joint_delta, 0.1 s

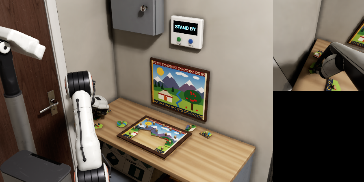R joints -40 27 100 -69 28 108, 649 425 32, 14 35 -93, 96 -27 5, 0, tips 22 50 177, 23 78 179, 9 62 96, -14 57 85, -30 57 77. Torso joints 434. Base. Camera -583 -567 952, 78 44 -45, 47 -88 -5

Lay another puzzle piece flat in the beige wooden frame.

R501486495534513449501t500506499i501494499m500500498r500502499l500500499 B500500500
